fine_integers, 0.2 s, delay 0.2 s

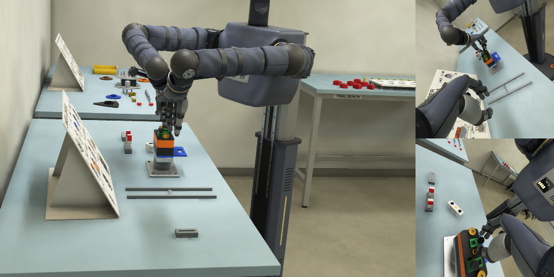R 399 -17 1017, -1 0 -100, -91 -41 1, 21, tips 15 29 124, 24 65 126, 7 65 125, -10 40 66, -22 40 59. L 581 291 1088, 0 0 -100, 34 94 0, 26, tips 14 -26 124, 24 -67 125, 6 -67 125, -10 -40 66, -22 -39 60. Base. Camera 1465 1550 1490, -60 -76 -27, -79 60 8
39864,-1665,101652,26327,-17106,-180,2111,1503,2897,12422,2423,6527,12551,660,6489,12537,-1013,4018,6617,-2173,3955,5949,58149,29148,108759,5461,30905,-24,2612,1445,-2623,12397,2371,-6739,12518,605,-6732,12502,-1012,-4000,6579,-2161,-3869,5978,0,0,0

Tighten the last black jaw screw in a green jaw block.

39898,-1646,101158,27439,-15209,7,2163,1510,2857,12427,2425,6444,12539,664,6446,12537,-1016,4017,6591,-2166,3962,5927,58164,29078,108771,5464,30908,-16,2628,1426,-2604,12393,2367,-6733,12519,601,-6684,12521,-1017,-3991,6578,-2136,-3873,5985,7,3,1
